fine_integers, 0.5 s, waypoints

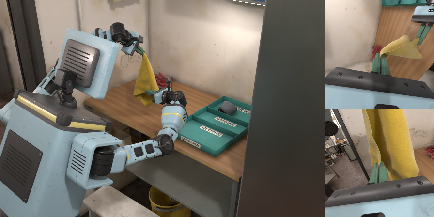R 654 62 168, -4 100 -9, 100 4 1, 2. L 673 116 370, 75 0 -66, -66 0 -75, 2. Base. Camera -555 -1113 969, 66 58 -47, 66 -75 0
65379,6195,16799,-12378,-12977,-11459,192,67318,11625,37021,-17217,17175,-7708,178,0,0,0

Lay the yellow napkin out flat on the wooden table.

68590,1006,19714,-16333,-16841,-12779,517,69564,14367,34249,-16848,16918,-8045,0,0,-14,0
